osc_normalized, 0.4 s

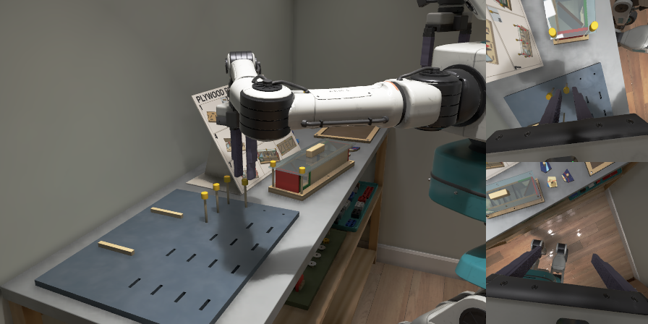R 336 -163 296, 0 0 -100, 0 -100 0, 128. L 400 437 104, -4 1 -100, -91 -41 3, 28. Base. Camera -465 907 483, 83 -45 -34, -48 -88 -2

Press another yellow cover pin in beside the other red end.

[0.000, 0.000, 0.000, 0.000, 0.000, 0.000, -1.00, 0.002, 0.003, -0.089, 0.009, 0.019, 0.000, 0.57, 0.000, 0.000, 0.000]
